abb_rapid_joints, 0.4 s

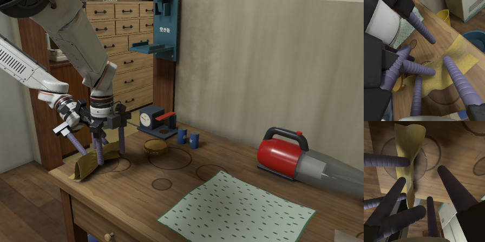R joints 126 7 25 84 -18 -58 -12, 669 -121 67, 0 -2 -100, 87 -49 1, 80. L joints 111 13 34 81 52 -46 40, 668 -87 86, 1 -87 -50, -87 24 -43, 80. Torso joints 678. Camera 163 -762 529, 74 54 -40, 60 -80 4
T_ROB_R: MoveAbsJ [125.6,6.5,25.0,84.4,-18.2,-57.9,-11.7], vmax, fine, tool0;
T_ROB_R: g_MoveTo 79.6;
T_ROB_L: MoveAbsJ [110.7,13.2,33.7,81.2,51.8,-45.8,40.4], vmax, fine, tool0;
T_ROB_L: g_MoveTo 79.8;
Set_torso [677.8];

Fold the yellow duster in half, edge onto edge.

T_ROB_R: MoveAbsJ [123.3,9.5,22.3,85.3,-21.1,-54.0,-15.1], vmax, fine, tool0;
T_ROB_R: g_MoveTo 80.1;
T_ROB_L: MoveAbsJ [105.4,8.5,36.0,76.4,52.4,-42.8,38.7], vmax, fine, tool0;
T_ROB_L: g_MoveTo 80.0;
